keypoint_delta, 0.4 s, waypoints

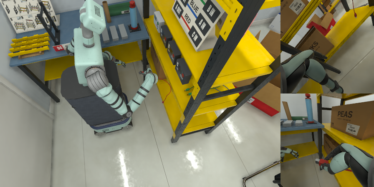R -21 1042 802, -57 74 35, 52 0 85, 1, tips 13 30 104, 13 50 105, 5 38 52. L -258 1241 1030, 0 100 0, -97 0 -22, 81, tips 13 10 103, 18 -89 104, 3 -90 105. Base. Camera 1829, -4 86 50, 100 5 0

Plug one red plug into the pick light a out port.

R498499499503500505498499497t506535479i508464476m500499501 L498499500 B500500500
